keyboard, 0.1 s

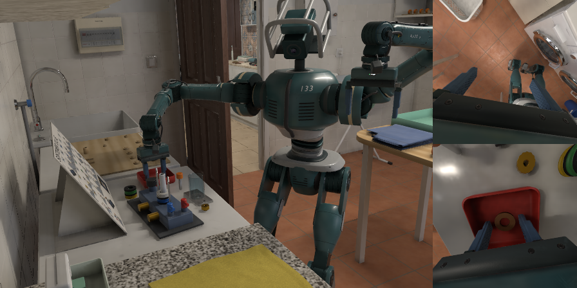R -257 542 1328, 0 100 0, -85 0 -52, 56. L 417 254 1023, 0 100 0, -85 0 53, 110. Base. Camera 1411, -1 30 95, 100 5 0

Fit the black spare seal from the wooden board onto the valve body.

R> r12
